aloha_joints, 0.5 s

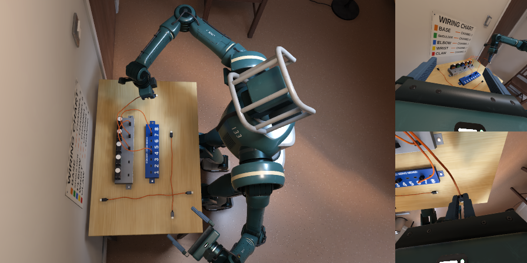R joints 93 46 -96 101 104 -97 -131, 409 -209 159, -28 -3 -96, 12 -99 0, 12. L joints -11 26 63 131 -67 88 -30, 309 349 305, 71 -70 -12, -69 -72 10, 110. Torso joints 334. Base. Camera 422 465 1505, -14 -35 -93, -99 5 13
[-0.199, 0.446, 1.103, 2.283, -1.166, 1.535, -0.528, 1.00, 1.626, 0.797, -1.675, 1.763, 1.814, -1.690, -2.293, 0.11, 0.334, 0.000, 0.000, 0.000]

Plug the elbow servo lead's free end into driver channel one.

[-0.200, 0.444, 1.103, 2.283, -1.167, 1.536, -0.529, 1.00, 1.762, 0.687, -1.593, 1.988, 1.695, -1.584, -1.923, 0.00, 0.335, 0.000, 0.000, 0.000]
